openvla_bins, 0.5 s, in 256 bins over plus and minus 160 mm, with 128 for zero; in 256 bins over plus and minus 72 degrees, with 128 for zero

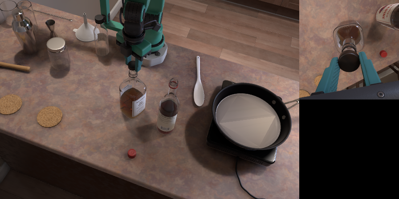R -56 -120 1039, -6 58 81, 75 57 -35, 34. Camera 1969, 6 -58 -81

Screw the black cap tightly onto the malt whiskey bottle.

127 138 143 128 128 128 0
